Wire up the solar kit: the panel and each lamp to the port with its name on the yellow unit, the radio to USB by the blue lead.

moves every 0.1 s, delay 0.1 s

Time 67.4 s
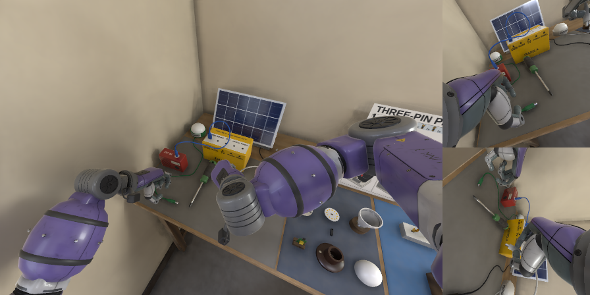C546 R515606325546571553425500566000t518535606i519555608m506545563r490543556e581553308 L458630323520598493467500406012t517472606i518434608m506457574r490460566e426595233

R488492526514480491500t501510495i502490494
R487493528514479492500t501512494i502488492
R487494529514480494500t502513493i502487491e506485502
R487495530515480495500t502515492i501485490
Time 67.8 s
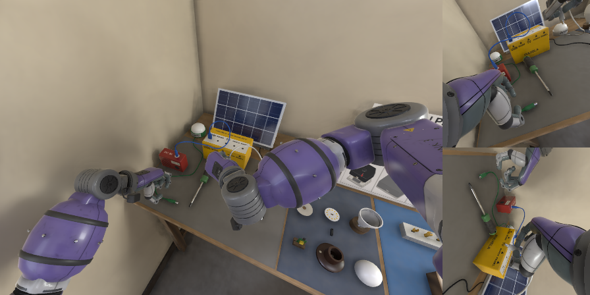C546 R510602337535552578409501541000t518535606i521554608m506545563r490543556e583548309 L457630323520598493467500406012t517472606i518434608m506457574r490460566e426595233

R487495533515480496500
R488496539515480497500i503486490
R490496545515481498500e507491499
R494501547512485499500e502494500
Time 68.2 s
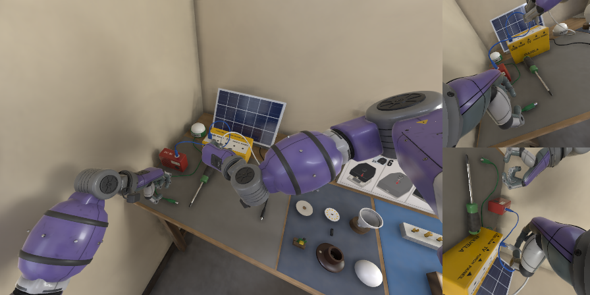C546 R503599353513531594401500514000t518535606i519554608m506545563r490543556e586544309 L457630323520598493467500406012t517472606i518434608m506457574r490460566e426595233

R498506545507490500500e498499501
R500512537503494500500
R500516529502497500500
R500515518
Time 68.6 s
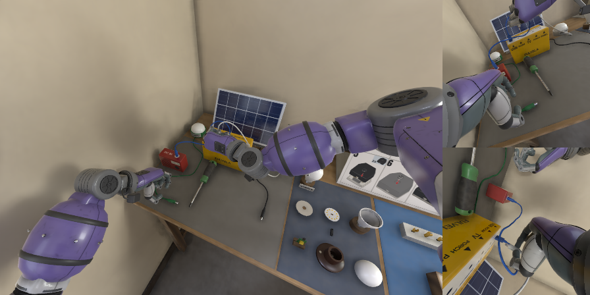C546 R502601369501521598400501501000t518535606i519554608m506545563r490543556e585544309 L457630323520598493467500406012t517472606i518434608m506457574r490460566e426595232

R500513510500499501500t502516491i504484490
R499507504t501515492i503486491r500501500
R500503502t501510495i502490494m500500499
Rt501508496i502492495
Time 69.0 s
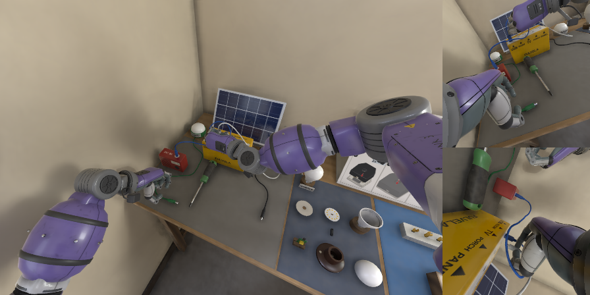C546 R501606374499520598400500499000t518535606i519554608m506545563r490543556e582548310 L457630323520598493467500406012t517472606i518434608m506457574r490460566e426595233

hold
hold
Rm500500501
R500501500501500501500
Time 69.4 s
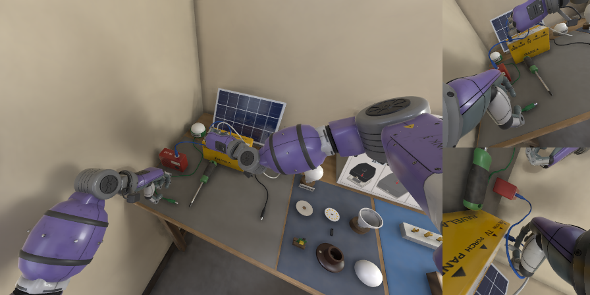C546 R501606374499521598400500499000t518535606i521554608m507545562r490544556e582548310 L457630323520598493467500406012t517472606i518434608m506457574r490460566e426595233

R500503501504500502500
R500505500504500503500
R500505499
R499504500
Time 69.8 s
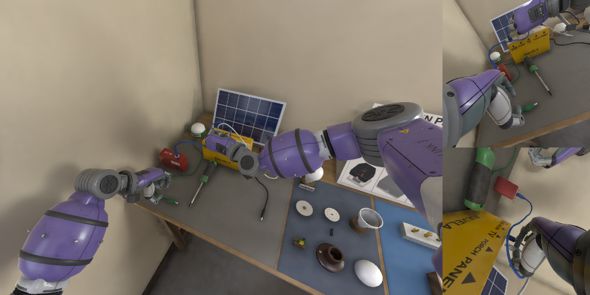C546 R501608374499517599400497499000t518535606i521554608m506545563r490544556e581551309 L457630323520598493467500406012t517472606i518434608m506457574r490460566e426595233

R499504500
R500504500
R500505499
Rt501509496i500491495
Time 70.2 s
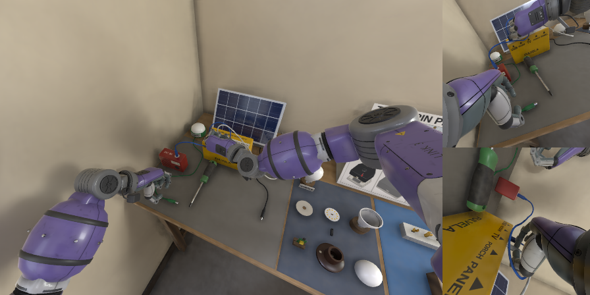C546 R501609375499516599400497499000t517535606i520554608m506545563r490544556e581552309 L457630323520598493467500406012t517472606i518434608m506457574r490460566e426595233

Rt501511495i500489494
R501502500t502512494i501488492
Rt502514493i502486491
Rt502516491i500484489
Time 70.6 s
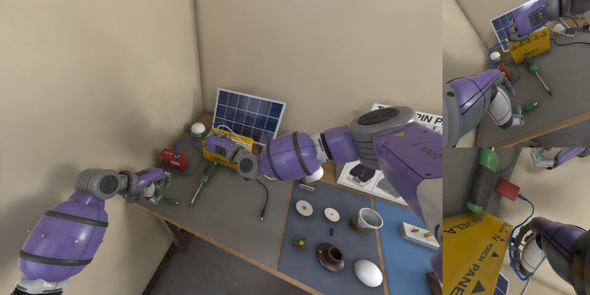C546 R501609374499516599400497499000t517535606i520554609m506545563r490544556e581553309 L458630323520598493467500406012t517472606i518434608m506457574r490460566e426595233

Rt503517490i502483488
hold
Ri503483488
R500500500
R500497500
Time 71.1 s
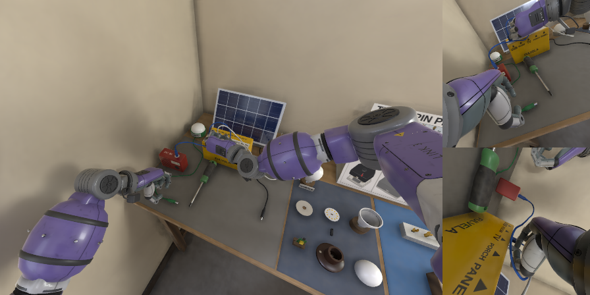C546 R501609374499517599400497499000t516535606i519554609m506545563r490544556e581553309 L457630323520598493467500406012t517472606i518434608m506457574r490460566e426595233

R500494500t503515492i503485490
R500493501501500500500t502511495i502489493m500500499
Rt502508496i502491495
R500499500
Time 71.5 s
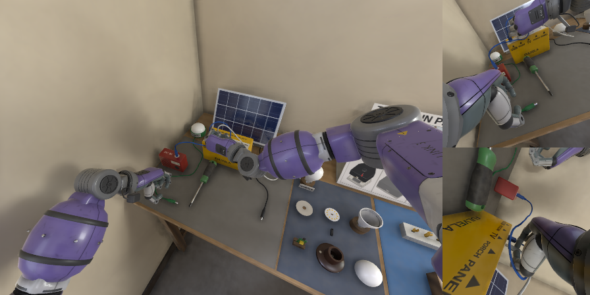C546 R501608374499516599400497499000t517535607i519554609m507545562r490544556e581552309 L457630323520598493467500406012t517472606i518434608m506457574r490460566e426595233

hold
Rt501509496
hold
hold
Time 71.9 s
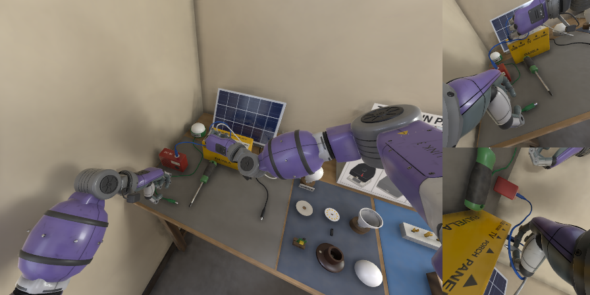C546 R501607374499516599400497499000t517535607i522554609m507545562r490544556e581552309 L457630323520598493467500406012t517472606i518434608m506457574r490460566e426595233

hold
R499500501500500502500
R498500501499500504500
Re497499501
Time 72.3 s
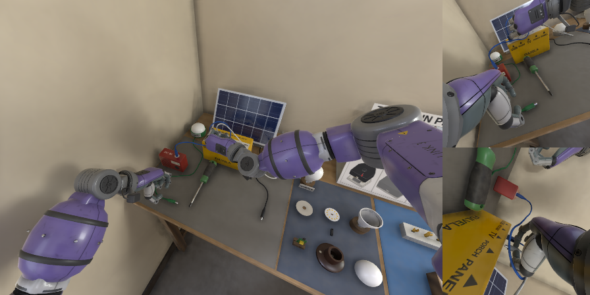C546 R501607375499516599400495499000t517535607i522554609m507545562r490544556e581552309 L457630323520598493467500406012t517472606i518434608m506457574r490460566e426595233

R499502500
R500503501
R500505500
R500504500
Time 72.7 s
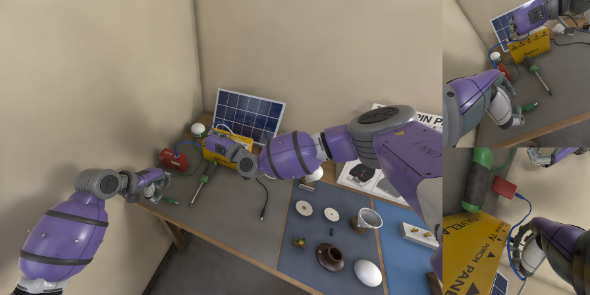C546 R501609375498517599400494499000t517535607i522554609m507545562r490544556e580552309 L457630323520598493467500406012t517472606i518434608m506457574r490460566e426595233

R500503500
Rt501510495i498491494m500500501
Rt502512494i499489493
Rt502513493i500487492
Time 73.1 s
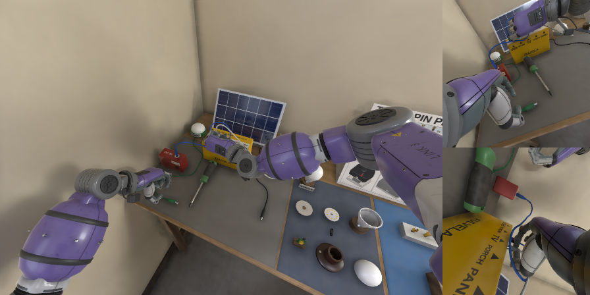C546 R501609375498517599400493499000t516535607i519554609m507545562r490544556e580553309 L457630323520598493467500406012t517472606i518434608m506457574r490460566e426595233

Rt503511494i503488492
Rt503509496i502490494
R500501499t503510495
R501501499t503512494i503488492
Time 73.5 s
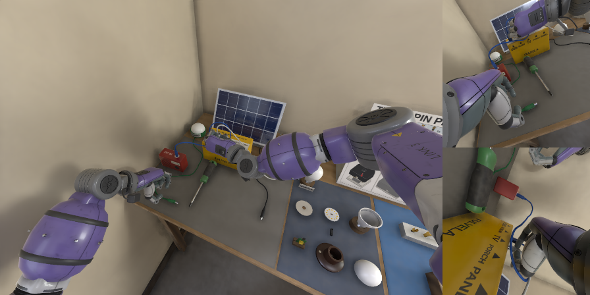C546 R501610375498517599400494499000t516535607i519554609m507545563r490544556e580553309 L457630323520598493467500406012t517472606i518434608m506457574r490460566e426595233

Rt503511495i503489493
R500502499t503512494i503488492
R500504499t503514493i503487491
R500506499t503515492i503485490
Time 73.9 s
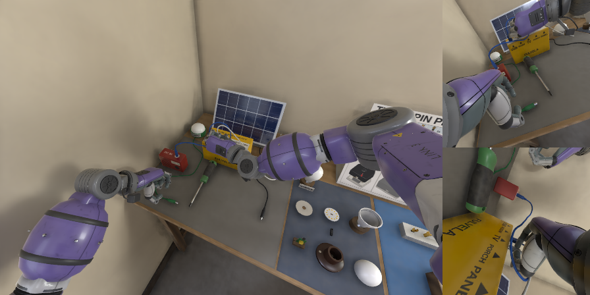C546 R501610375498517599400493499000t516535607i519554609m507545563r490544556e580553309 L457630323520598493467500406012t517472606i518434608m506457574r490460566e426595233

R500508499t504517490i504484488
R500509499t504518489i504482487
R500510499t505519489i504482486
R500510499
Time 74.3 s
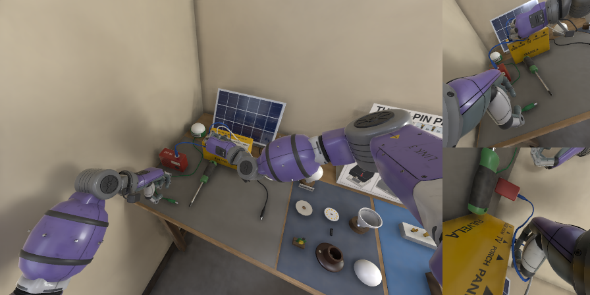C546 R501611375498516599400493499000t514536606i519554609m507545563r490544556e579554309 L457630324520598493467500406012t517472606i518434608m506457574r490460566e426595233

R501510499
R501509500
R501506500
R501504499
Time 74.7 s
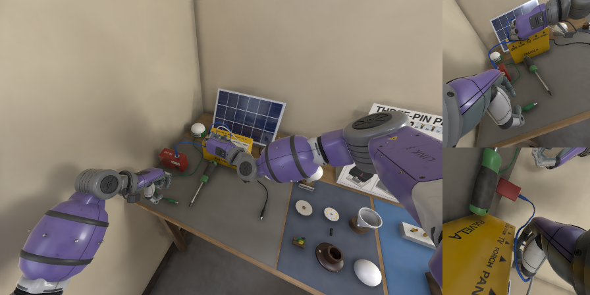C546 R501611375498516599400493499000t513536606i519554609m507545563r490544556e579555309 L457630324520598493467500406012t517472606i518434608m506457574r490460566e426595233

hold
hold
hold
R502503499
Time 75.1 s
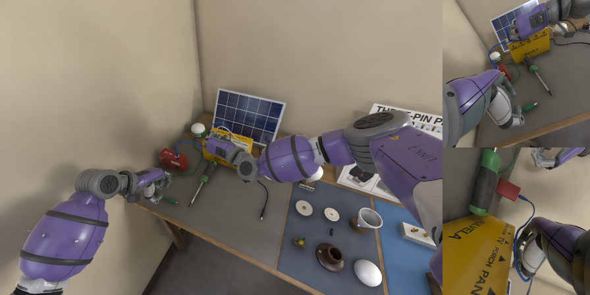C546 R501611375498516599400493499000t513536606i519554609m507545563r490544556e580555309 L457630323520598493467500406012t517472606i518434608m506457574r490460566e426595233

R503502498
hold
R502504499
R502505499
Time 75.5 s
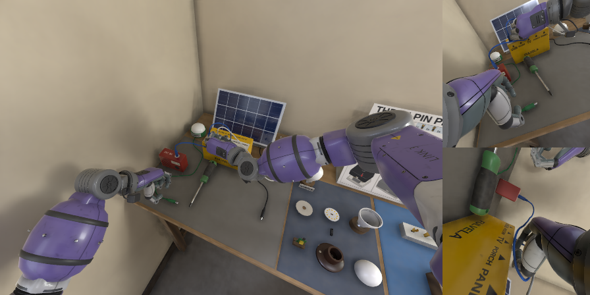C546 R501611374498517599400493499000t514536606i519554609m507545563r490544556e580554308 L457630323520598493467500406012t517472606i518434608m506457574r490460566e426595233

R502507499
R502511499
R502514499
R502514499
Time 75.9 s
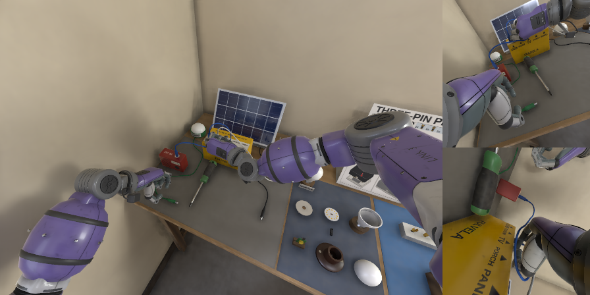C546 R501612375498516599400493499000t514536606i519554609m507545563r490544556e580556308 L457630324520598493467500406012t517472606i518434608m506457574r490460566e426595233

R502514499
R502514499
hold
R502510499
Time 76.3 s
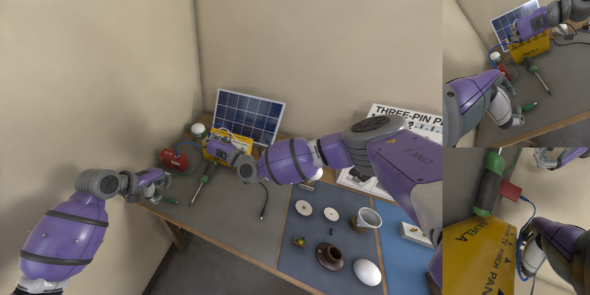C546 R501613375498516599400492499000t512536606i519554609m507545563r490544556e579556308 L457630324520598493467500406012t517472606i518434608m506457574r490460566e426595233

R502508499
Re498500502
hold
hold
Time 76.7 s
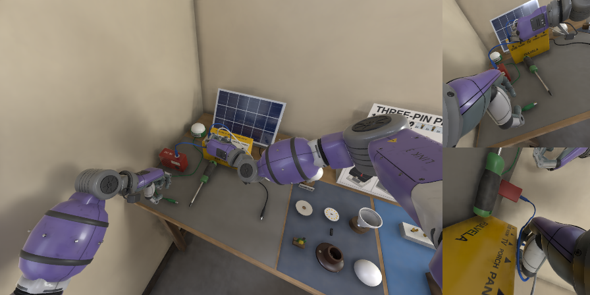C546 R501613374498516599400493499000t512536606i519554609m507545563r490544556e579555309 L458630323520598493467500406012t517472606i518434608m506457574r490460566e426595233

hold
hold
R502507499
R502505499t507512494i503488491m500500502r500499502
R502504499t506501498i500501496m500497505r500499505
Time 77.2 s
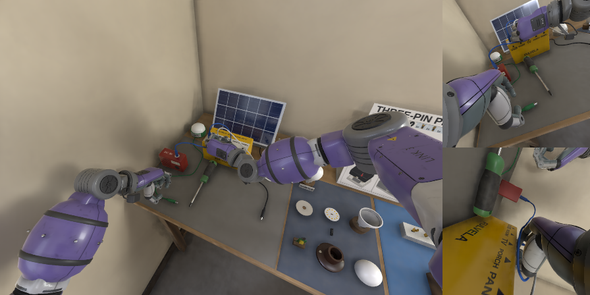C546 R501613374498516599400493499000t512536606i519554609m507545563r490543556e580555309 L457630323520598493467500406012t517472606i518434608m506457574r490460566e426595233

R502504499t505493501i499510498m500499507r500497508
R501502499t504491501i499511499m500499509r500499506
R500498498t502491502i499510500r500499505
R500495495t501494500i499504500m500499503r500499503
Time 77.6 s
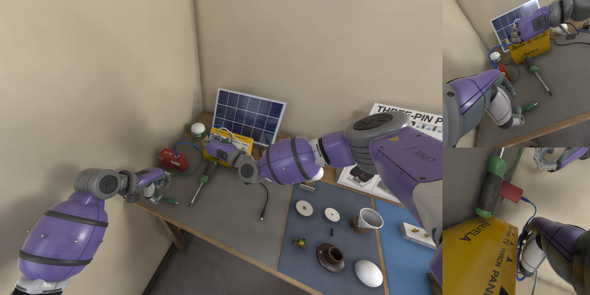C546 R502613373498517599400493499011t517529607i518566608m507543573r490541564e580555308 L457629323520598493467500406012t517472606i518434608m506457574r490460566e426595233

R501494491t500499500m500500502
R501491484500500498500
R500489477499501497500t500505499i501496499m500501499r500500499
R499487469496503496500t500509497i501493497m500500497r500500497e509488500
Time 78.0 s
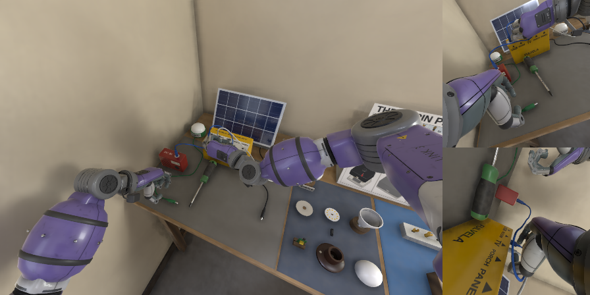C546 R502609367499517598400496500011t518528606i517566607m507543574r490540566e584553307 L457629323520598493467500406012t517472606i518434608m506457574r490460566e425595233

R499487463492505496500t500502499i500499500m499500500r501500500e507487501
R499489460490506497500t500497501r500500501e506490500
R500491463491505499500t499494502i499504502m500500502r500500502e504495500
R500493470493504500500t500497501
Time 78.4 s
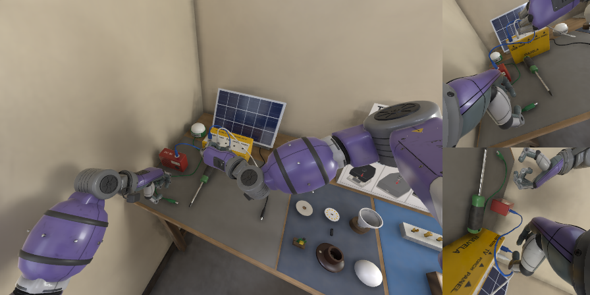C546 R502605351507529595400500507010t518529606i518565607m506543574r490540566e586548308 L457630323520598493467500406012t517472606i518434608m506457574r490460566e426595233

R500496479495503500500
R500498489
hold
hold
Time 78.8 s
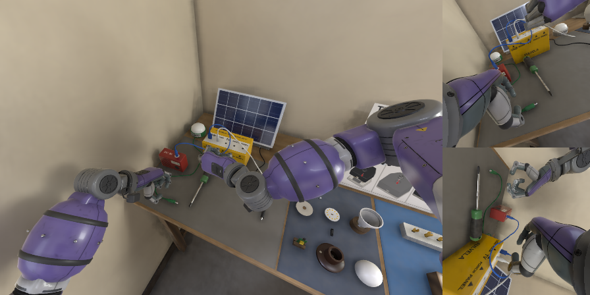C546 R502603345509533594400500510011t518529606i517566608m506543574r490540566e587548307 L457629323520598493467500406012t517472606i518434608m506457574r490460566e426595233

hold
L505507497
L509515495500499500500
L510523495
L507527496500499500500
